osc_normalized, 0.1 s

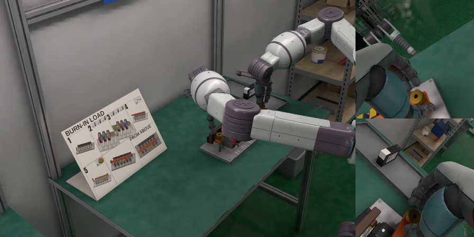R 596 -355 111, -1 0 -100, -14 -99 0, 38, tips 21 28 153, 33 87 155, 9 86 154. L 709 -33 113, 0 0 -100, 95 -30 0, 38, tips 21 -28 153, 33 -87 154, 9 -87 154. Base. Camera 289 1453 1176, 32 -78 -54, -93 -36 -3

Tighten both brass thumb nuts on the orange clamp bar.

[0.001, -0.001, 0.008, -0.003, 0.008, 0.215, 0.36, 0.000, 0.000, 0.000, 0.000, 0.000, 0.000, 0.000, 0.010, -0.001, 0.003, -0.003, 0.006, -0.001, -0.011, 0.222, 0.35, 0.000, 0.000, 0.000, 0.000, 0.000, 0.000, 0.000, 0.000, 0.000, 0.000, 0.000, 0.000]
